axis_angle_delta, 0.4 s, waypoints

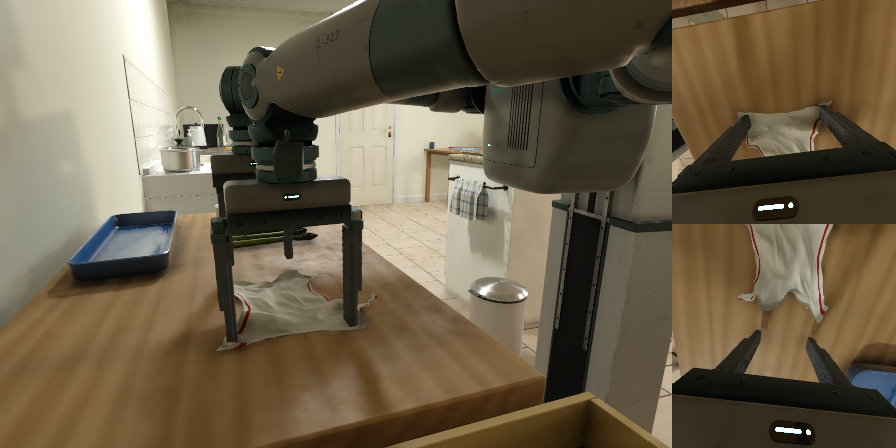R 602 100 28, 0 0 -100, 98 20 0, 85. L 547 319 13, 0 0 -100, 98 19 0, 127. Base. Camera 540 741 235, -10 -96 -24, -99 11 -2

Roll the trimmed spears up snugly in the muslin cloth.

right position: 0.0 0.0 0.0; rotation: 0.08 0.33 -0.94 0.2
left position: 0.3 -1.9 -0.3; rotation: 0.07 0.93 -0.35 0.2; gripper: 12.8
base: 0.0 0.0 0.0
